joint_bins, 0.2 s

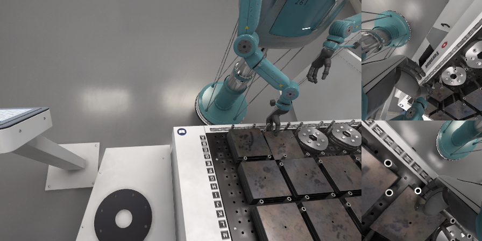R joints 30 0 -60 61 -1 -60 -120, 505 -30 339, 92 1 -38, -38 0 -92, 19, tips 15 34 123, 21 69 125, 4 67 127. L joints -8 56 -54 141 -12 -59 -113, 287 173 480, 94 -28 -19, 23 10 97, 32, tips 15 -23 124, 21 -70 125, 4 -71 125. Torso joints 547. Base. Camera 762 -599 1217, -36 12 -92, 8 99 10

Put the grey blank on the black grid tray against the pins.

127 128 128 129 127 128 129 12 127 122 130 128 132 129 128 130 128 128 128 128 128 128 128 128 85 128 128 128 128 128 128 128 128 128 128 128 128 128
